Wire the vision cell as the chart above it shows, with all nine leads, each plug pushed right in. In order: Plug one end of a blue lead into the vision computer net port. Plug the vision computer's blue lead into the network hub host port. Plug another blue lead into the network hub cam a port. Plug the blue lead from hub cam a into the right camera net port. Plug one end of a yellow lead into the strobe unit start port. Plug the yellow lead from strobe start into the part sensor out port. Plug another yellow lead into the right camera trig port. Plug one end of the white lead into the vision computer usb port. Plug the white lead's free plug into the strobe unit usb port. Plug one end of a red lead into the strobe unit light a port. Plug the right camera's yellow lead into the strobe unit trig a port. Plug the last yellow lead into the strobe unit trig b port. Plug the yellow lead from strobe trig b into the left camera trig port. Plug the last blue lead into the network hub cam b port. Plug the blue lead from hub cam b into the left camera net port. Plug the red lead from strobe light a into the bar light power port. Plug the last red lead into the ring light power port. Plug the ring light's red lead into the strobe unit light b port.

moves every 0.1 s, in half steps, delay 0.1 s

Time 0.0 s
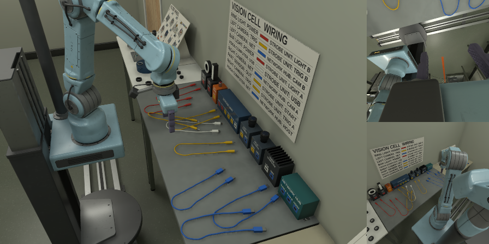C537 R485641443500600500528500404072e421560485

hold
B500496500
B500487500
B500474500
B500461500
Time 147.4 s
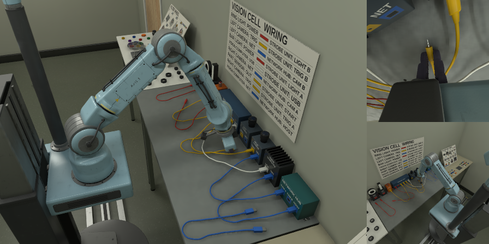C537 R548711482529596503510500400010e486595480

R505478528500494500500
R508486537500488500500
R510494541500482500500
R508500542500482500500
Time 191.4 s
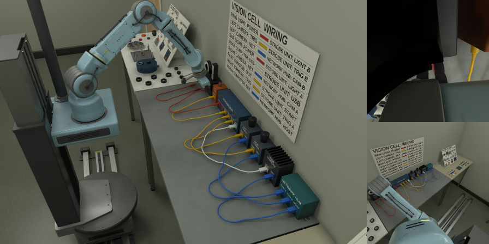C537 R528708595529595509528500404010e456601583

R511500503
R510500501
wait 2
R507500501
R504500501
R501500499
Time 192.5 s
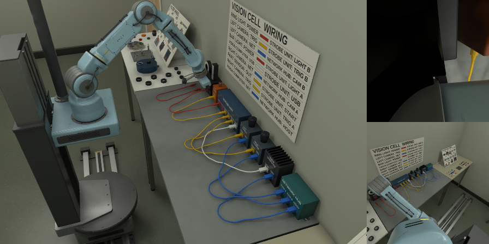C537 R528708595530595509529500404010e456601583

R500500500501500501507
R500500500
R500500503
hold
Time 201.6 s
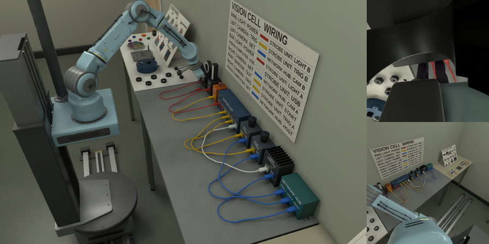C537 R522707616529595508528499404017e447605598

R500500500
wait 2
R500496500
R499492499
R494484497
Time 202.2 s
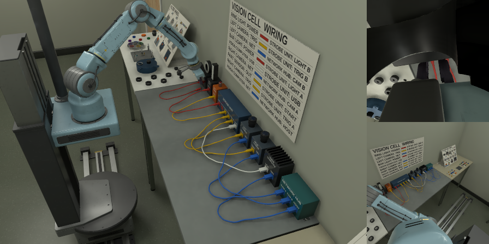C537 R522707616529595508528499404017e447605598

R490480496500498500500
R489480491500492500500
R487484487500486500504
R490494482500480500500
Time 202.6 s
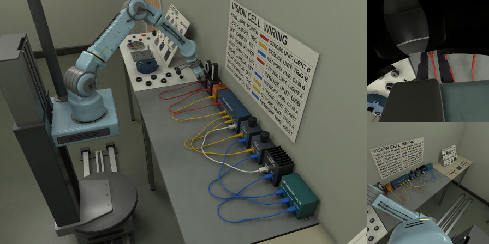C537 R520703615529595509532499405017e445600595

R490502482501476499500
R492510480501476499500
R493514482500480500500
R494518480501488501500
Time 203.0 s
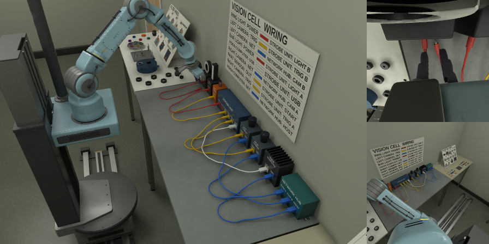C537 R517704610527595514548499412021e449597587

R496518484
R496512487500500500503
R499508496500500500503
R500504497500500500496
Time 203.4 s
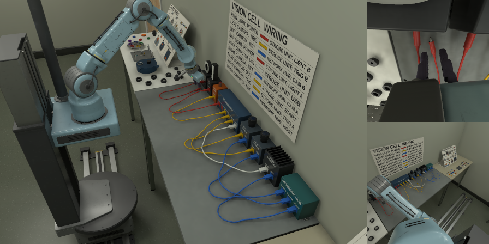C537 R517707607526595516551500414023e452597584

hold
hold
hold
hold
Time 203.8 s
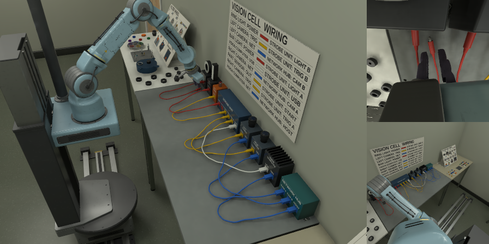C537 R517707607526595516551500414019e452597584

hold
R501502501
R501506501
R503510500500498500500
R504512499
R506516500500498500500
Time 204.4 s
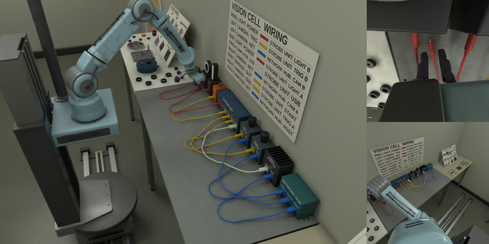C537 R517709607526595516552500414019e453598584

R503520500500498500500
R501518501500498500500
R500516500
R499510501
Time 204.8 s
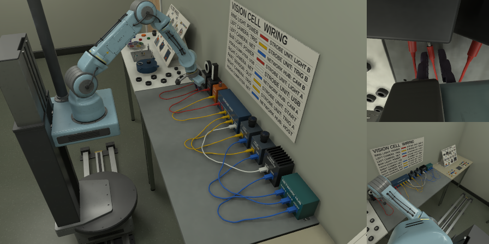C537 R518713607526595516553500415019e456601583

R500506500
hold
hold
R500500500500500500481
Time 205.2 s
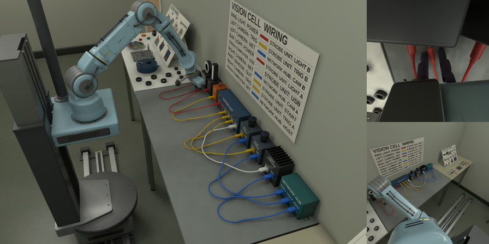C537 R518714607526595516553500415019e456601583

hold
hold
hold
hold
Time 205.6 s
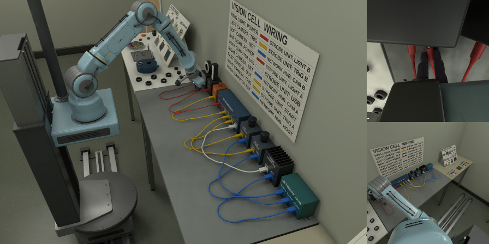C537 R518714607526595516553500415010e456601583

hold
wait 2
R499496499
R499492499
R499484499
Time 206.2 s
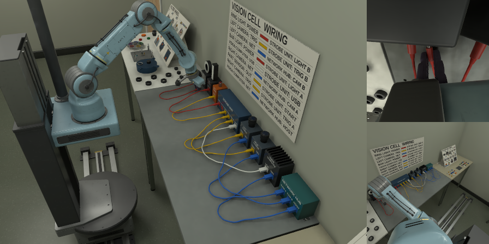C537 R518713607526595516553500415010e456601583

R499478499
R496470496
R494462494
R497458489
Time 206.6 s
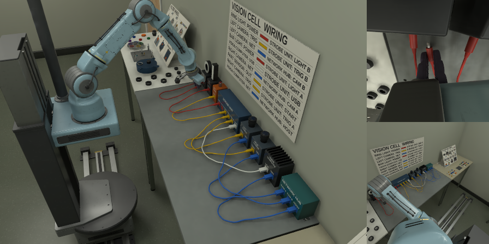C537 R517709607526595516553500415010e454598583

R500460480500502500500e479474493
R506470466499510501500
R510482456499518501500
R514494452500522503500
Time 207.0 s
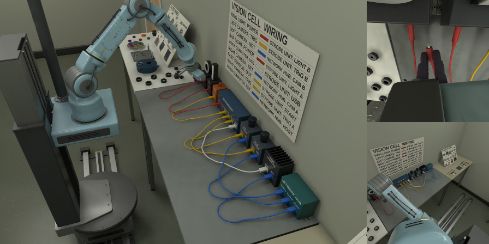C537 R517701602526595515550500413010e449592581

R514496449500520503500
R516496448499518501500
R516496448499516501500
R514498449499514501500
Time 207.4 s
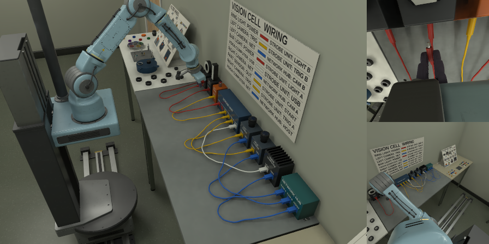C537 R521699590527596510535500406010e451591578

R514500449499512501500
R516502451
R516502451
R517502449
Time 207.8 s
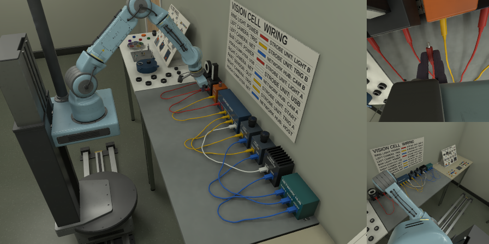C537 R524699579527596508529500404010e454591572

R519502451
R519502451
R519500451
R519500451
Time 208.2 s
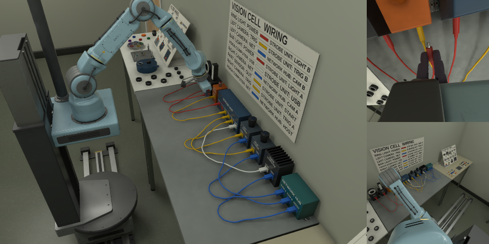C537 R528700568527596508529500404010e458592565

R517500452
R517502452
R516504453
R517510452
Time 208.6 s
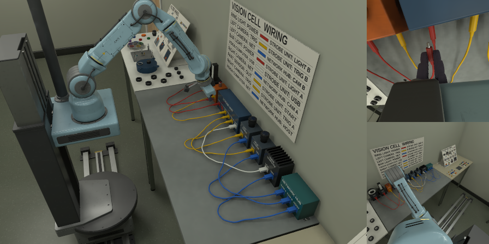C537 R531700559527596508529500404010e461592559

R519514456e520516477
R517522472
R516526487
R514526494
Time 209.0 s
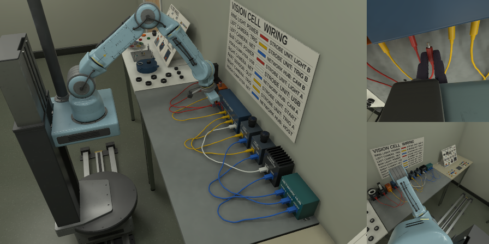C537 R535704550527596508529500404010e466597553

R513520501
R508512503
R508504503
hold
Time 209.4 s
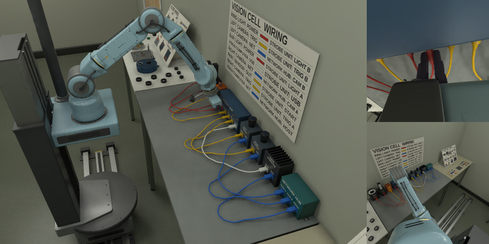C537 R537708550527596508529500404010e468599553

hold
hold
R501500501
R504500501
R506500503
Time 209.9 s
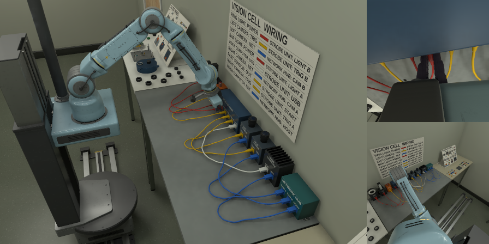C537 R538708550527596508529500404010e468600554

R506500503
R506500503501500499500
R507500501
R507500501
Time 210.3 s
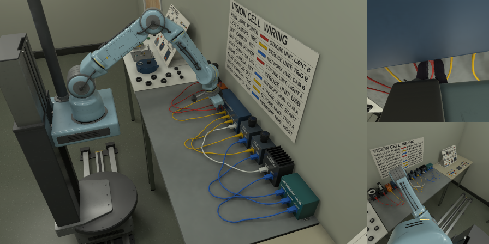C537 R539708550527596508529500404010e469600554

R508502503
R508502503
R510502501
R511502503
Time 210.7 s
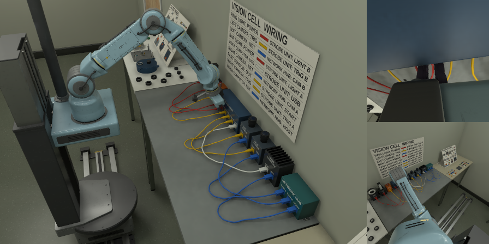C537 R540707551527596508528500404010e469601554

R514500503
R514500503
R514500503
R511500503
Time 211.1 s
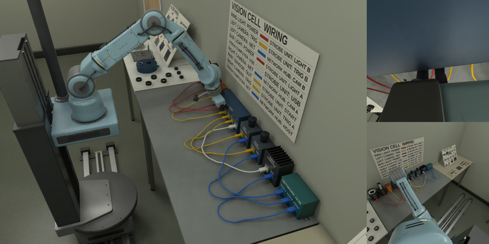C537 R542707551527596508529500404010e470602555

hold
hold
R510502501
R506502500
R503502500
